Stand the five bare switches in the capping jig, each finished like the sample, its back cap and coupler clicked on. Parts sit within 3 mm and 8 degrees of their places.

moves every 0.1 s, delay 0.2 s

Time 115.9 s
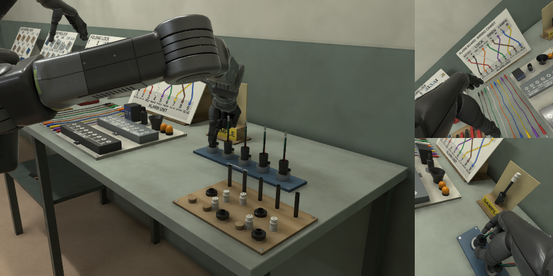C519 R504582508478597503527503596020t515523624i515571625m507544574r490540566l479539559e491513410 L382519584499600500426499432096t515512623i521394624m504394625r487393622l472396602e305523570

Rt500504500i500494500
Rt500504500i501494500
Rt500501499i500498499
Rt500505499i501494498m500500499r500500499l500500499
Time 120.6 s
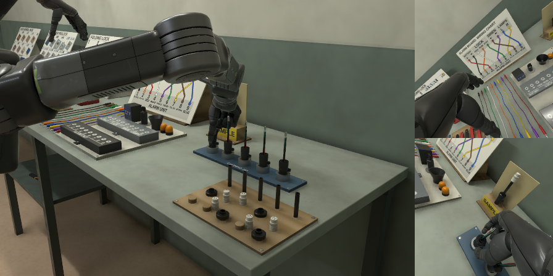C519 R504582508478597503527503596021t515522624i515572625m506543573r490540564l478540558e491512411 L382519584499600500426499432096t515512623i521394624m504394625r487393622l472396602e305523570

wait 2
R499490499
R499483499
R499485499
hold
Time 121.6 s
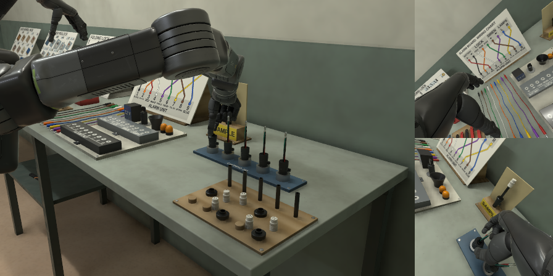C519 R504577508478597503527503596020t515522624i515572625m506543574r490540566l479539560e490511410 L382519584499600500426499432096t515512623i521394624m504394625r487393622l472396602e305523570

R500480498
R500467498t500505500i500496500e496487497
R499462497t500503500i500496500
R501464490500501499500t501503499i501497499
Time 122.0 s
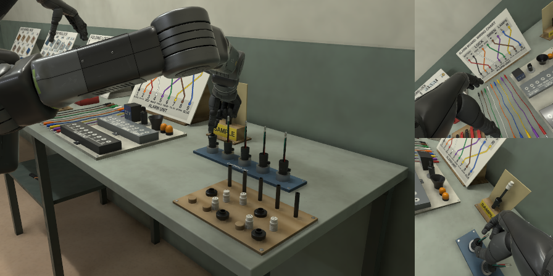C519 R504573508478597503527503596016t515526624i515569625m506543574r490540566l479539560e490510409 L382519584499600500426499432096t515512623i521394624m504394625r487393622l472396602e305523570

R503474479500503498500t500501500i500499500
R505484468500505498500t500502500i500499500
R506494460499506497500t500505499i500495499m500500498r500500499l500501499
R506502457499506497500t500499500i500499500m500501500r499500500l500501500e496512460
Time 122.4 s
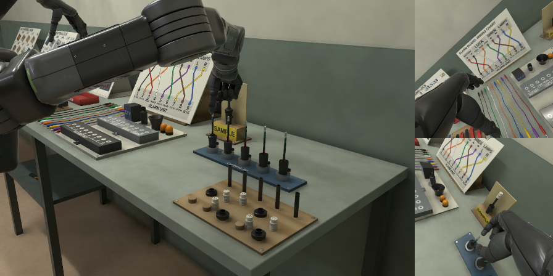C519 R505560504479598504529503596010t515529624i515566625m506543574r490540566l479539560e488504404 L382520584499600500426499432096t515512623i521394624m504394625r487393622l472396602e305522570

R506507457499505497500t500501500i500499500
R507510457499505497500t500504499i500497499m500500499r500501499l500500499e494522461
R507510458499505497500t499500500i500501500m500500501r501500500l500499500
R506510459499505497500t500497501i500501501
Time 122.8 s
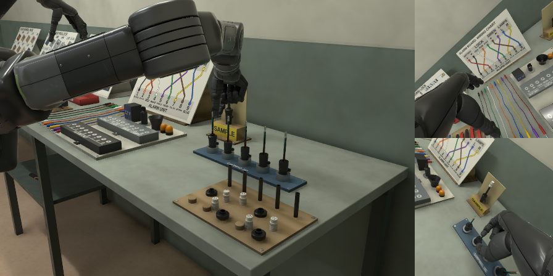C519 R507560487484599504537502593009t515530624i515564625m506544574r490540566l479540559e486508388 L382519584499600500426500432096t515512623i521394624m504394625r487393622l472396602e305522570

R505509459499505497500r500500501
R505511458499506497500
R506512458499506497500t500499500
R505517461499505498500
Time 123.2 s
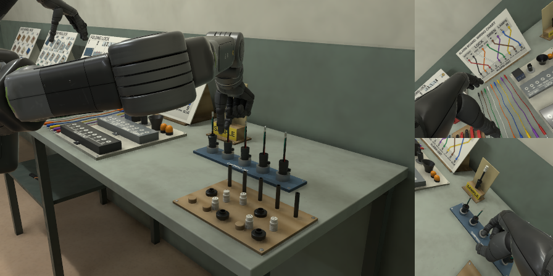C519 R510565470488599504544501590010t515530625i515565625m506544574r491540566l479539559e481517372 L382519584499600500426499432096t515512623i521394624m504394625r487393622l472396602e306523570

R504522468499503498500
R502526481500502499500
R500527493
R499522499
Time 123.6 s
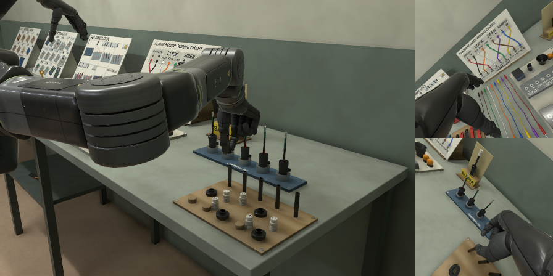C519 R513572455492600504551500586011t515529625i516565626m506544574r490540566l479539559e474528360 L382519584499600500426500432096t515512623i521394624m504394625r487393622l472396602e305523570

R499515501
R500507501
R500502500
hold
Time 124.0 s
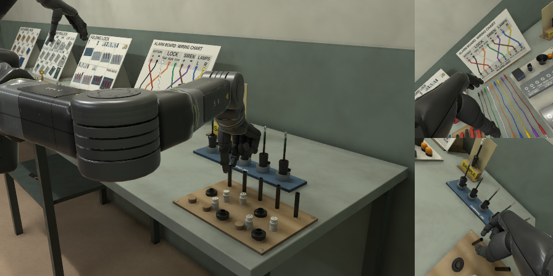C519 R513581453492600505551500586011t515529625i516565626m506544574r490540566l479539559e473530358 L382519584499600500426499432096t515512623i521394624m504394625r487393622l472396602e305523570

hold
Rt500506500i500495500
hold
Rt500506500i500494500
Rt500505500i501494500
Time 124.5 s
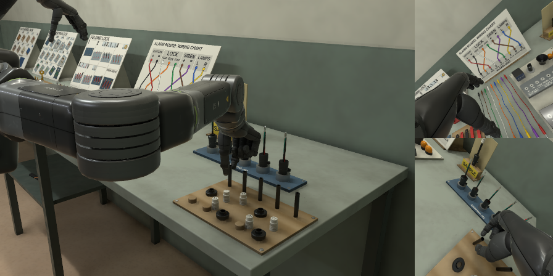C519 R513582453492600505551500586009t515530625i516564626m506544575r490540566l479539559e473530358 L382519584499600500426500432096t515512623i521394624m504394625r487393622l472396602e306523570

Rt500505500i501494500
Rt500505500i501494500
Rt500503499i500496499m500500499
Rt500506497i501493497m500500497r500500497l500501498
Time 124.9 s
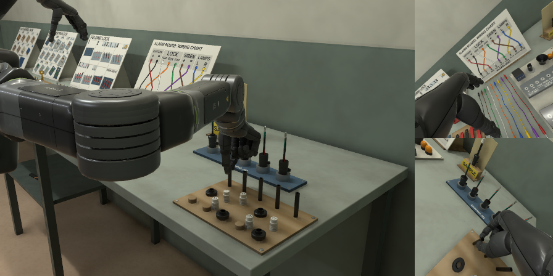C519 R513582453492600505551500586000t515536625i516557626m506544575r490540566l479539559e473530358 L382519584499600500426499432096t515512623i521394624m504394625r487393622l472396602e306523570

Rl501500497
Rt501510498i502491498m500500497r500500497l501500497
Rm500500497r500500497l501501498
hold
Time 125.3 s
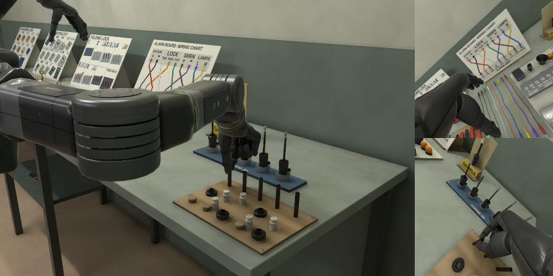C519 R513582453492600505551500586000t515537624i516556626m506544572r490540564l479539558e473530358 L382519584499600500426499432096t515512623i521394624m504394625r487393622l472396602e305523570

Rm500500497r500501497l500501498
R499498500
R499490500
R499480499
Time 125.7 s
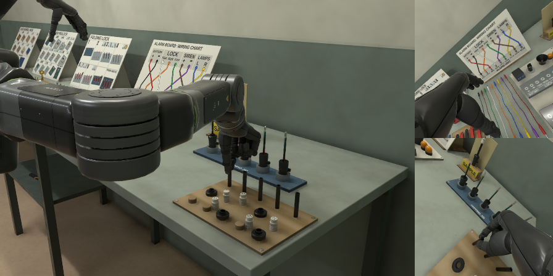C519 R513582453492600505551500586000t515538625i517556627m506544569r490541561l479540555e473530358 L382519584499600500426500432096t515512623i521394624m504394625r487393622l472396602e305523570

R499467499
R498460502
R498459511
R497464521
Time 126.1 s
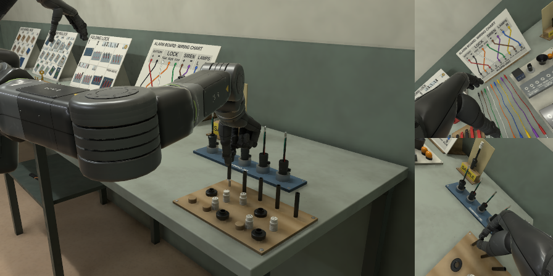C519 R513575453492600505551500586000t515538625i517556627m507544568r490541560l479540554e473530358 L382519584499600500426499432096t515512623i521394624m504394625r487393622l472396602e306523570

R496471532
R494478539
R492480541
R491479541t502508497m500500499r499501499l500500499
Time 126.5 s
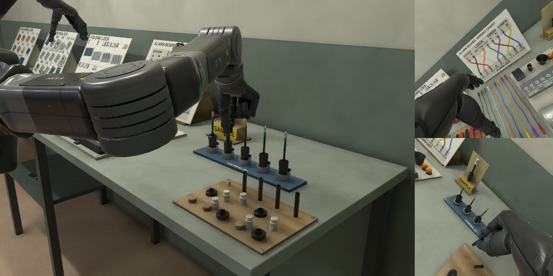C519 R512560461493600505551500586000t515538625i517556627m507544568r490541560l479540554e477523365 L382519584499600500426500432096t515512623i521394624m504394625r487393622l472396602e306523570

R491480540
R490482540
R491481541
R492482542
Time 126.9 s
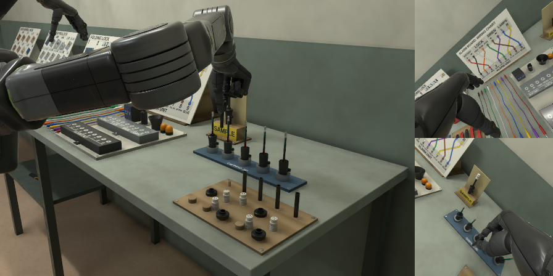C519 R509552478492600504551500586000t515538625i517556627m507544567r490542559l479540553e483513379 L382519584499600500426499432096t515512623i521394624m504394625r487393622l472396602e306523570

R492486543e504481540
R491493542
R492501536
R495509528
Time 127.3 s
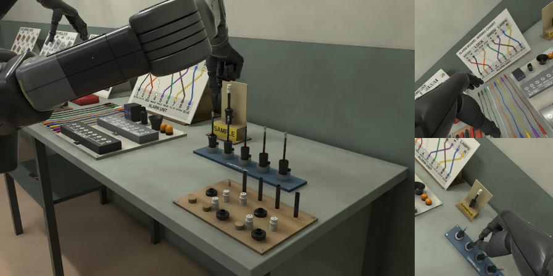C519 R506546496492600504551501586000t516538625i517556627m507544567r490542559l478540553e486505395 L382519584499600500426499432096t515512623i521394624m504394625r487393622l472396602e306523570

R498512515
R500511504
R500507499
hold
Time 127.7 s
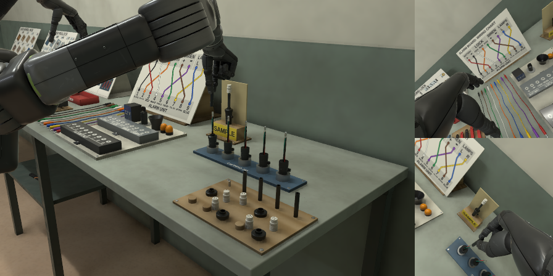C519 R503548508492600504551500586000t516538625i517556627m507544567r490542559l478540553e487503406 L382520584499600500426499432096t515512623i521394624m504394625r487393622l472396602e305523570

hold
hold
R500499498501500500500
hold
R500498497502500499500
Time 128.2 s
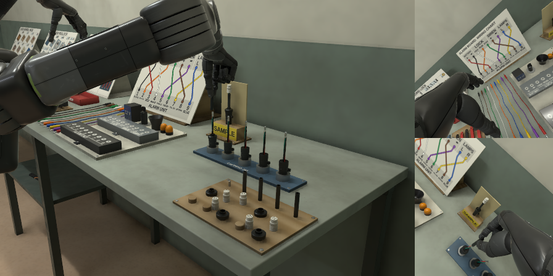C519 R504550508492600505551500586000t516538625i517556627m507544567r490542559l478540553e488504406 L382519584499600500426500432096t515512623i521394624m504394625r487393622l472396602e305523570

R499499497503500498500
Re499498495
R500499498502500499500
hold
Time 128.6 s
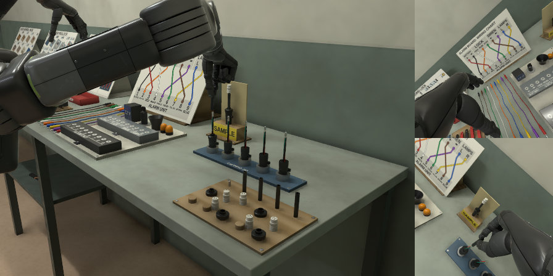C519 R504550508494600507551497586000t516538625i517556627m507544567r490542559l478540553e488504405 L382519584499600500426499432096t515512623i521394624m504394625r487393622l472396602e305523570

hold
hold
hold
R500499499
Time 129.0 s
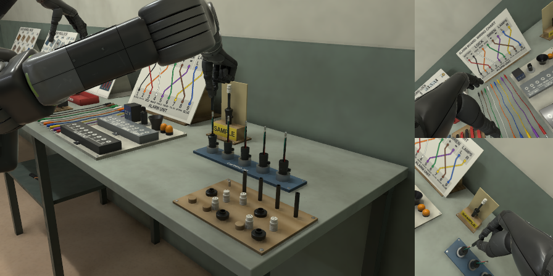C519 R504550508495599509551495586000t516538625i517556627m507544567r490542559l478540553e488504404 L382520584499600500426499432096t515512623i521394624m504394625r487393622l472396602e305522570

R500500499
R500501499
R500502499
R500503499
R500503499
R500503499
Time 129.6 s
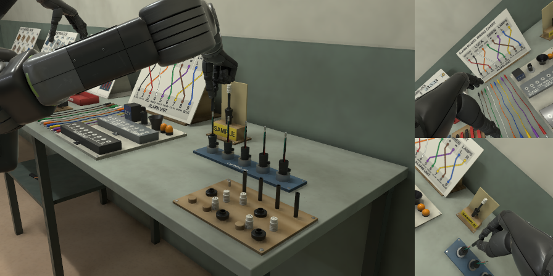C519 R504551508495599509551495586000t516538625i517556627m507544567r490542559l478540553e488504404 L382519584499600500426499432096t515512623i521394624m504394625r487393622l472396602e305522570

R499503499
R499503499
R499502499
R500501498501500500500
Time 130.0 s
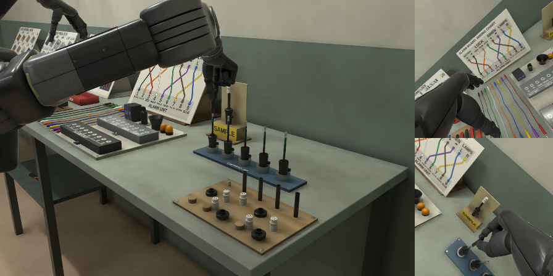C519 R504553508495599509551495586000t516538625i517556627m507544567r490542559l478540553e488505404 L382519584499600500426499432096t515512623i521394624m504394625r487393622l472396602e305522570

hold
hold
hold
R499502500
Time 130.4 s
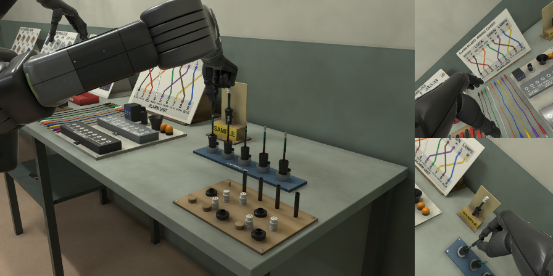C519 R504554508495599509551495586000t516538625i517556627m507544567r490542559l478540553e488505403 L382519584499600500426499432096t515512623i521394624m504394625r487393622l472396602e305522570

R499505500
R499508499
R500510498
R500512498
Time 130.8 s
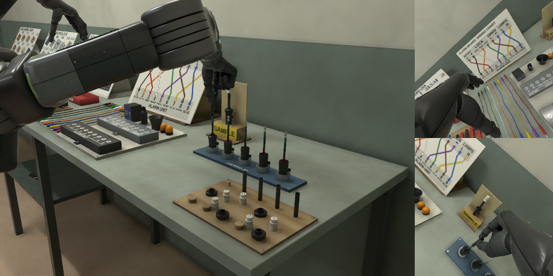C519 R504555508495599510551495586000t516538625i517556627m507544567r490542559l478540553e488506404 L382519584499600500426499432096t515512623i521394624m504394625r487393622l472396602e305522570

R500513499
R499513499
R499512499
R500510499e500500501
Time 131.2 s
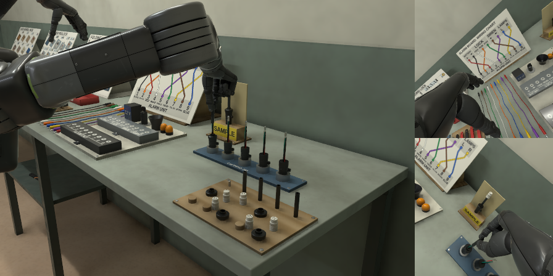C519 R504561508495599510551495586000t516538625i517556627m507544567r490542559l478540553e489508403 L382519584499600500426499432096t515512623i521394624m504394625r487393622l472396602e305522570

R500509499
R499506499
R499503499
R500501499
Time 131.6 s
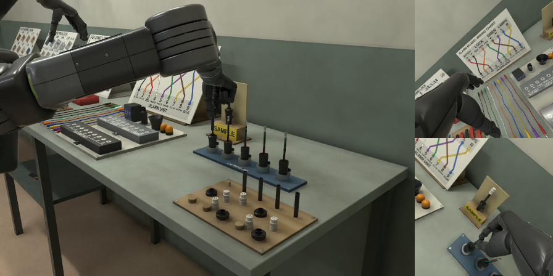C519 R504565508495599509551495586000t516538625i517556627m507544567r490542559l478540553e489509404 L382520584499600500426499432096t515512623i521394624m504394625r487393622l472396602e305523570

hold
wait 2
R500500499
R500502499
R500503499
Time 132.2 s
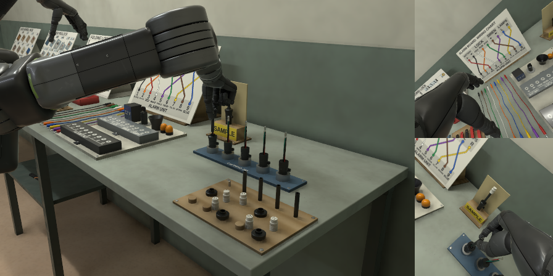C519 R504566508495599510551495586000t516538625i517556627m507544567r490542559l478540553e489509404 L382519584499600500426499432096t515512623i521394624m504394625r487393622l472396602e305523570

R499504499
R499504499
R499503499
R500501499
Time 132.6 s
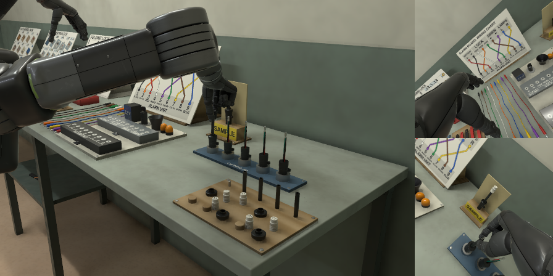C519 R504567508495599510551495586000t516538625i517556627m507544567r490542559l478540553e490510404 L382519584499600500426499432096t515512623i521394624m504394625r487393622l472396602e305523570

R500501499
hold
hold
hold
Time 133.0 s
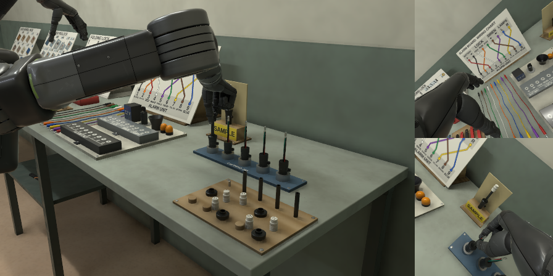C519 R504569508495599510551495586000t516538625i517556627m507544567r490542559l478540553e490510404 L382519584499600500426499432096t515512623i521394624m504394625r487393622l472396602e305523570

Rt501506499i500493498
Rt500502499i500498499
Rt500499500i500501500
hold
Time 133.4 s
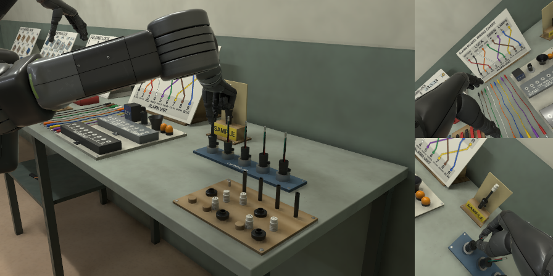C519 R504569508495599510551495586000t516537625i516556627m507544567r490542559l478540553e490510404 L382519584499600500426499432096t515512623i521394624m504394625r487393622l472396602e305523570

Rt500498500i500502500
Rt500498500i500502500
Rt500495500i499507500m500500501r500500501l500500501
Rt500490500i499510499m500500504r500500502l500500503
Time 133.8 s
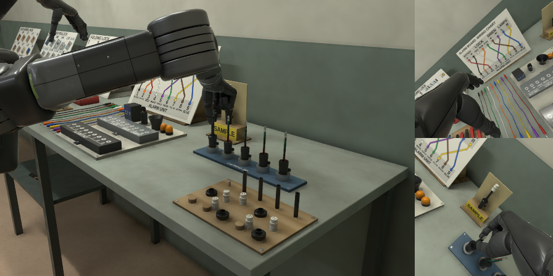C519 R504569508495599510551495586000t515535625i517558627m507544567r490542559l478540553e490510404 L382519584499600500426499432096t515512623i521394624m504394625r487393622l472396602e305523570

Rt500492500m500500502
Rt500496499i499504499m500500502r500500502l500500503
Rm500500502r500500502
Rr500500502
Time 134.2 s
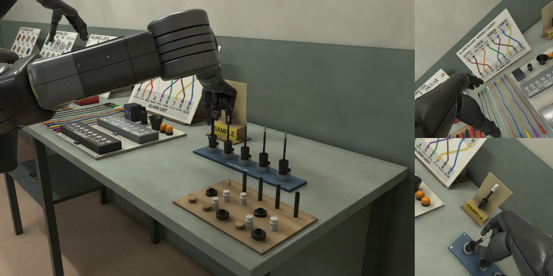C519 R504569508495599510551495586014t515527625i516567626m507544569r490542561l478540556e490510404 L382519584499600500426499432096t515512623i521394624m504394625r487393622l472396602e305523570

Rm500500502r500500502l501500501
Rm500500502r500500502l501500501
Rm500500502
Rm500500502l500499501
R500498499r500499501
R500496499
R499493499r500499501l501500501
R499491498r500499501
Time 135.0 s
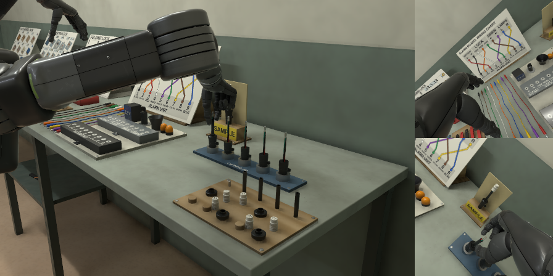C519 R504569508495599510551495586013t515527624i515567626m507544574r490541565l478539559e490510404 L382519584499600500426499432096t515512623i521394624m504394625r487393622l472396602e305523570

R500491499
hold
hold
R500499499
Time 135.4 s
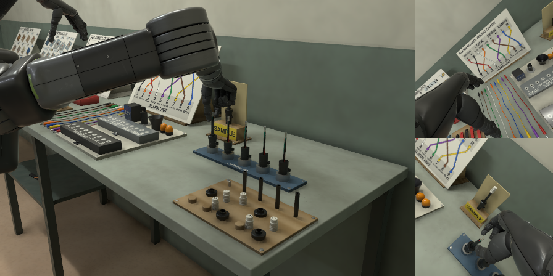C519 R504566508495599510551494586013t515527624i515567626m507544574r490540566l479539560e489510404 L382519584499600500426499432096t515512623i521394624m504394625r487393622l472396602e305523570

hold
hold
R499490499
R500481497500499500500
R503478485499496498500
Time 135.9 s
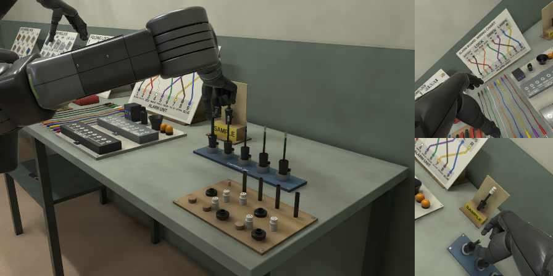C519 R504566508495599509551495586013t515527624i515567626m507544574r490540566l479539560e489509404 L382519584499600500426499432096t515512623i521394624m504394625r487393622l472396602e305523570

R506483471498492496500
R508491462498489495500e495504467
R510498457497488496500
R511503456497491497500
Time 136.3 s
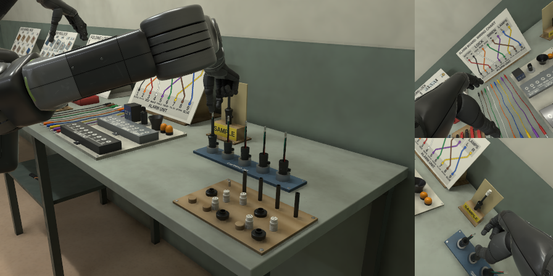C519 R506558500498600508544494589013t515527624i515567626m507544574r490540566l479539560e488509398 L382520584499600500426499432096t515512623i521394624m504394625r487393622l472396602e305523570

R511505456498493497500
R511506456499494498500
R511506455499495498500
R511506455499495498500e486516467
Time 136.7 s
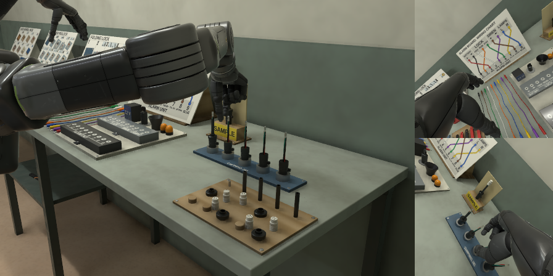C519 R510560483502600505532495594013t515527624i515567626m507544574r490540566l479539560e486514383 L382519584499600500426499432096t515512623i521394624m504394625r487393622l472396602e306523570

R511507455498495498500 Le498498499
R510506457498495498500
R510506457498495498500
R511507457499495498500
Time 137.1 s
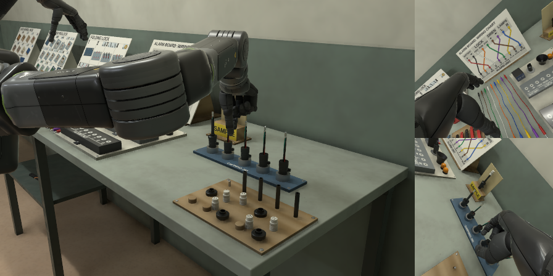C519 R515563464505600503525496597013t515527624i515567626m507544574r490540566l479539560e480521369 L382519584499600500426499432096t515512623i521394624m504394625r487393622l472396602e306523570

R512506458499494498500
R512505457498494498500
R511505456498495498500
R510506456498495498500
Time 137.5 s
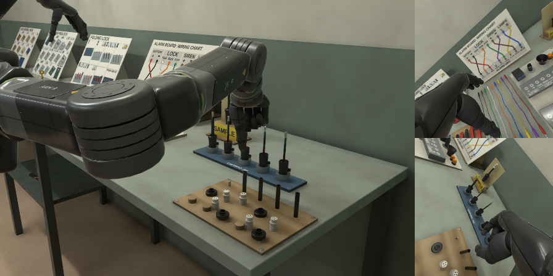C519 R520566447508600502517496598013t515527624i515567626m507544574r490540566l479539560e473529359 L382519584499600500426499432096t515512623i521394624m504394625r487393622l472396602e305522570

R510506456499495498500
R511506456499495498500
R511506456498495498500
R511505456498495497500
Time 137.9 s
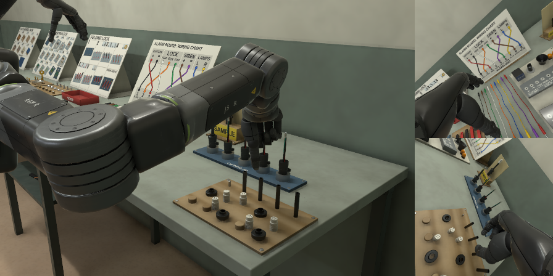C519 R524568428510599501510498599013t515527624i515567626m507544574r490540566l479539560e466535351 L382519584499600500426500432096t515512623i521394624m504394625r487393622l472396602e305522570

R510506459498495498500e491511494
R508517469499496499500
R505529482499497499500
R502534492
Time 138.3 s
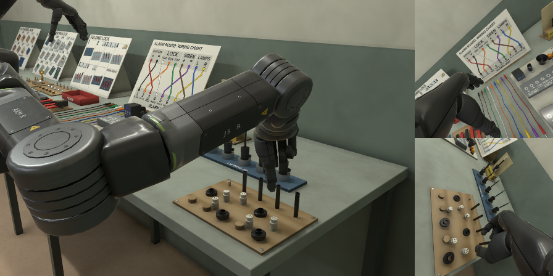C519 R529571411514599500503499600013t515527624i515567626m507544574r490540566l479539560e461539347 L382519584499600500426500432096t515512623i521394624m504394625r487393622l472396602e305522570

R500531498
R500524500
R500516500
R499508500
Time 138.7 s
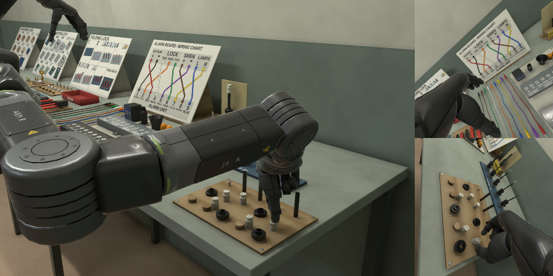C519 R530585407514599500501500600013t515527624i515567626m507544574r490540566l479539560e459541346 L382519584499600500426500432096t515512623i521394624m504394625r487393622l472396602e306523570

hold
hold
hold
hold
hold
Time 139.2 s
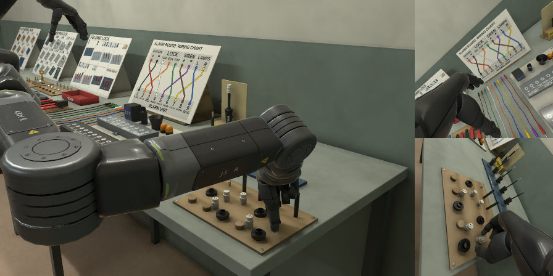C519 R530588407514599500501500600013t515527624i515567626m507544574r490540566l479539560e459541346 L382519584499600500426500432096t515512623i521394624m504394625r487393622l472396602e306523570

R500499502
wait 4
R500499500
hold
hold
Rt500501501i500497500
Rt500503501i500495500
